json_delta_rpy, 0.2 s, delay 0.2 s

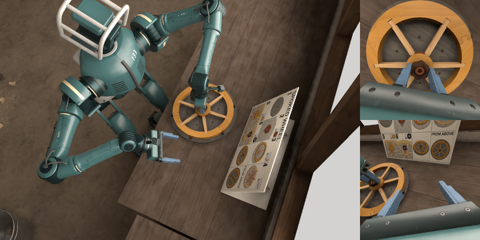R 488 -109 935, 55 55 -62, 71 -71 0, 91. L 421 133 865, 0 1 -100, 56 -83 0, 41. Base. Camera 889 -318 2081, -37 25 -90, 74 66 -12

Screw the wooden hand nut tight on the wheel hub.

{"left": {"position": {"x": 0.2, "y": 0.7, "z": -0.6}, "rotation": {"roll": 0.2, "pitch": 0.4, "yaw": -23.1}, "grip": 0.29}}
